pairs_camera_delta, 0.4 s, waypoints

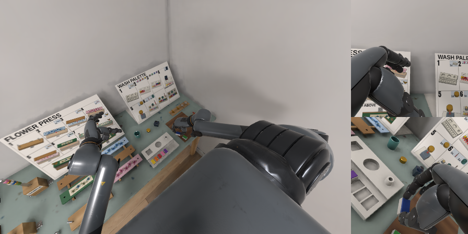R 18 94 760, -9 64 76, -87 -42 24, 13, tips 16 26 123, 25 66 125, 6 45 63, -14 43 56. L -305 28 561, 24 -18 95, 79 60 -8, 96, tips 17 13 122, 29 -106 123, 6 -107 125, -18 -107 121. Base. Camera 1535, 0 -61 -79

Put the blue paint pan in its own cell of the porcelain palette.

R: position x=-37 y=+47 z=-30 rotation rx=-1.9 ry=+11.7 rz=+17.4 grip=-13 thumb thumb_x=+2 thumb_y=+9 thumb_z=-2 index index_x=-1 index_y=-10 index_z=-3 middle middle_x=+0 middle_y=+0 middle_z=+0 ring ring_x=+0 ring_y=+0 ring_z=+0 | L: position x=+0 y=+0 z=+0 | base forward=+0 left=+0 turn_left=+0.0
